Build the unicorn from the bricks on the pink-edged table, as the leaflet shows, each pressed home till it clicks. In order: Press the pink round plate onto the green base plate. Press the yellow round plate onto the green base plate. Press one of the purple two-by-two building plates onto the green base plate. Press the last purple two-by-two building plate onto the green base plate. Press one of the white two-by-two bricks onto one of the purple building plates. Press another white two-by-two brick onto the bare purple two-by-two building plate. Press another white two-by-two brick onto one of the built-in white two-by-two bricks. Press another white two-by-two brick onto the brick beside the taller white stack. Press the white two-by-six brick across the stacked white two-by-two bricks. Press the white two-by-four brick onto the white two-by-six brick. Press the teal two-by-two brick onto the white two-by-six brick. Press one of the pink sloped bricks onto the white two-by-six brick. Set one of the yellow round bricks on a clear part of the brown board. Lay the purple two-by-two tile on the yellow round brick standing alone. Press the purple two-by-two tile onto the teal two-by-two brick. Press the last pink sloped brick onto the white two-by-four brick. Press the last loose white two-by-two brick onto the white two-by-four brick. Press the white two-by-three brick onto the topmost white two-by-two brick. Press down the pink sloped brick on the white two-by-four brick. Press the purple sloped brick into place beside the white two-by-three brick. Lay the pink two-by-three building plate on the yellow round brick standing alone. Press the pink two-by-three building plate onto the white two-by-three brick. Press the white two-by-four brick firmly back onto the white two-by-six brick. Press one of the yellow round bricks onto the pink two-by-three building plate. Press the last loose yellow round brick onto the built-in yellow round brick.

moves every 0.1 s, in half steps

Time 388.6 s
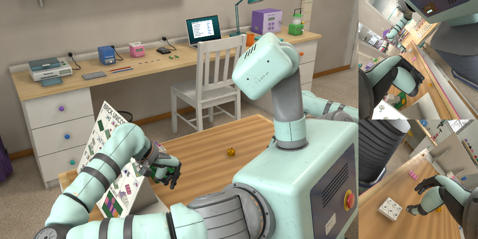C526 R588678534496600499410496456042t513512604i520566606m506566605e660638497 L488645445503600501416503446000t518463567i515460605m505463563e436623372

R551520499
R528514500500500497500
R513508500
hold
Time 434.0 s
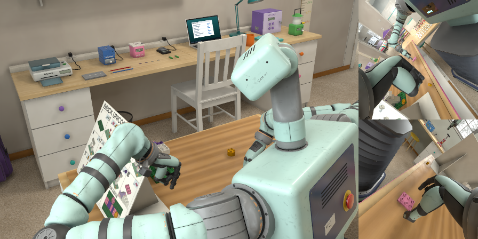C526 R557684512498600499416498447045t512499603i512576602m505536562e647631515 L488645445502600501416503446000t518463567i515460605m505463563e436623372

Rt501510489i501491492
Rt500503498i500499500
Rt500508499i501493498m500500498
R502498499t500503498i500497499m500501500
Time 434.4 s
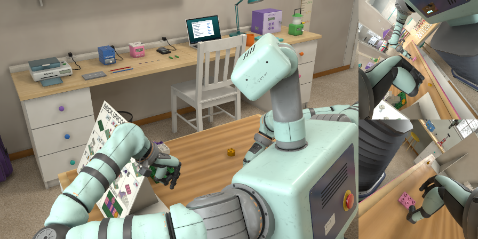C526 R557686512498600499416498446029t513510593i513567593m505536562e647632515 L488645445502600501416503446000t518463567i515460605m505463563e436623372

Ri500499499m500500501
Rt500501498i500501500m500500501
R502498499t500503499i501496499
R502510499t500501500i500499500
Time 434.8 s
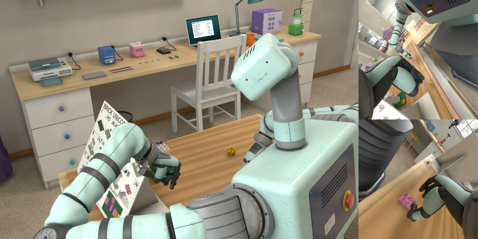C526 R557686512498600499416498446022t513515590i514562591m505537562e647632515 L488645445503600501416503446000t518463567i515460605m505463563e436623372

R502522499t500501500i500498500
R500534497i499502501
R499540498
R502532499t500499500
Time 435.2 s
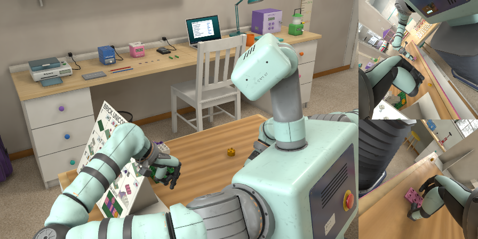C526 R557694512498600498416498446022t513515590i513564592m505537562e646638514 L488645445503600501416503446000t518463567i515460605m505463563e436623372

R502518499i500501500
R502506499
R502500499502500499500
hold
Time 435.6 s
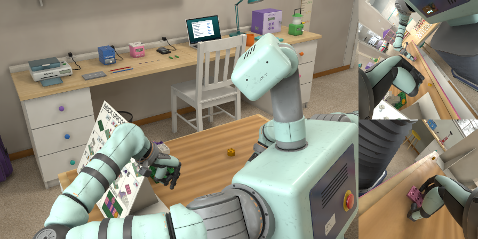C526 R557696512499600499416498446023t513515590i513564591m505537562e646640514 L488645445503600501416503446000t518463567i515460605m505463563e436623372

Rt501504501i501495501
hold
hold
Ri500495500
Ri499500500
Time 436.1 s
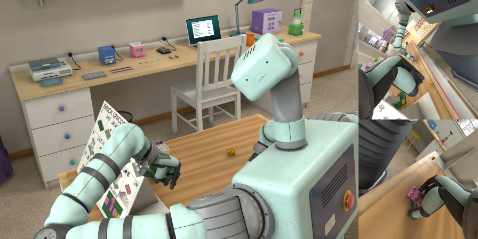C526 R557696512499600499416498446018t514517591i514559591m505537562e646639514 L488645445503600501416503446000t518463567i515460605m505463563e436624372

Rt500500499i500498499m500500499
R502498499t500501499i500498499m500500497
R502490499t500502500i500496500
R500484497m500500497
R500480497m500500497
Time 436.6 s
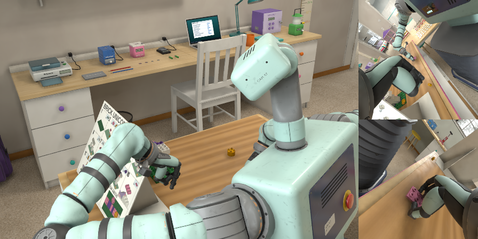C526 R557695512499600499416499446017t513518591i514558592m505537559e646638514 L488645446503600501416503446000t518463567i515460605m505463563e436623372

R502482499t501503499i501496499
R502484499m500500498
R502488499t500503499m500500498
hold
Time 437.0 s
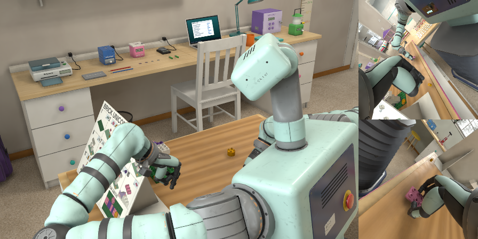C526 R557692512499600499416499447016t514518591i515558592m505537556e646636515 L488645445502600501416503446000t518463567i515460605m505463563e436623372

R500496497
hold
hold
hold
R497496515500502500500
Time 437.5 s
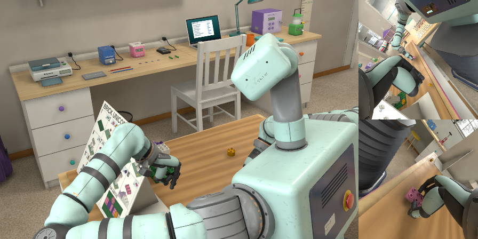C526 R557692512499600499416498446016t514518591i515558592m505537556e646636515 L488645445503600501416503446000t518463567i515460605m505463563e436623372

R493496535
R485494563501504502500
R478492586501506502500
R476488599500506500500
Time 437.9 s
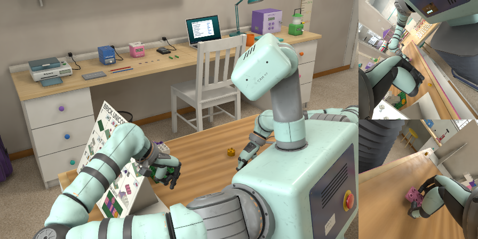C526 R553691525498600499414498449016t514518591i515558592m505537556e641637519 L488645445502600501416503446000t518463567i515460605m505463563e436623372

R474484603502508499500
R474482603503508500500
R476480599503508500500
R478484589503506500500
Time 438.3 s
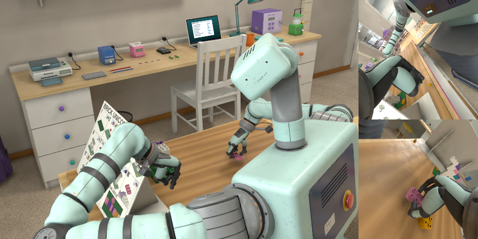C526 R548688548499600499411498454016t514518591i515558592m505537556e630639526 L488645446502600501416503446000t518463567i515460605m505463563e436623372

R482490575503504500500
R488496552
R492496531502502499500
R497496513
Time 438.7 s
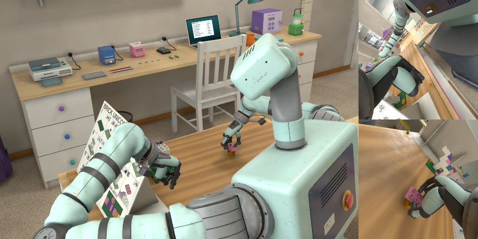C526 R545687561499600499411498455016t514518591i515558592m505537556e622640529 L488645446502600501416503446000t518463567i515460605m505463563e436623372

hold
R500496497
R500496497501502502500
hold
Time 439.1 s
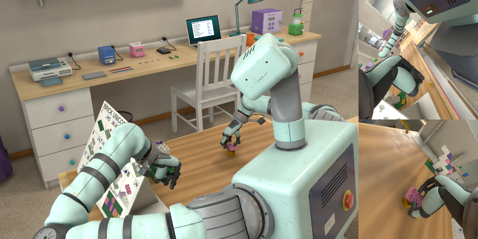C526 R544687561499600499410498456016t514518591i515558592m505537556e622640529 L488645445502600501416503446000t518463567i515460605m505463563e436623372

hold
R502502499t500504498i501494498
R502506499t500509496i501490496
R503506497t501515494i502485493
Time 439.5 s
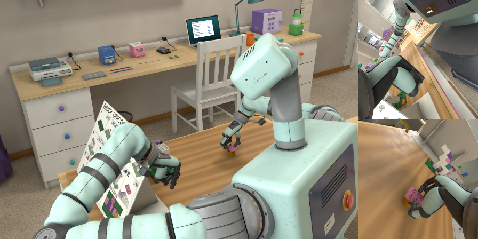C526 R545688561498600499410498456016t514519591i515558592m505537556e622641529 L488645445503600501416503446000t518463567i515460605m505463563e436623372

R502504496m500501498
R500500497t501516494i503484493
R500500497t500512496i502488495m500500499
Rt500504499i501496499m500499501
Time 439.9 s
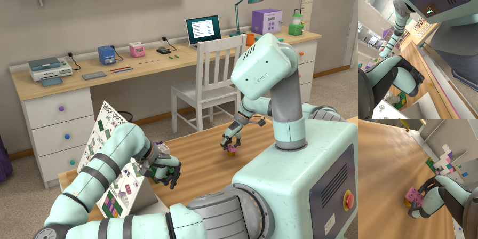C526 R545689561498600500410498456017t514519591i514558592m505538554e622641529 L488645445502600501416503446000t518463567i515460605m505463563e436623372

Rt500499500i500501500
Rt500498500
Rt500497500i500502500
Rt500497500i500503499
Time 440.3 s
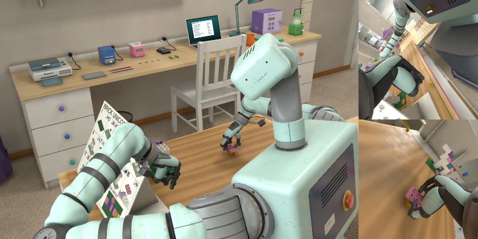C526 R545689561498600499410498456018t514517591i514559592m505537555e622641529 L488645446503600501416503446000t518463567i515460605m505463563e436623372

Rt499494500i499507499m500500502
Rm500500504
Rt499497500m500500505
Rm500500505
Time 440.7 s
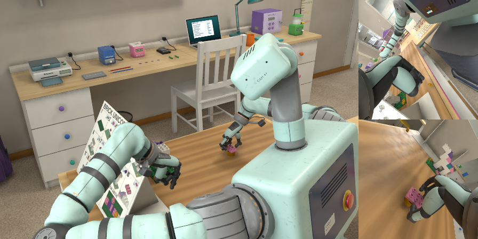C526 R545689561498600499410498456027t513512591i513566591m505536559e622641529 L488645445502600501416503446000t518463567i515460605m505463563e436623372

Ri500501500
hold
hold
R500488497m500500501
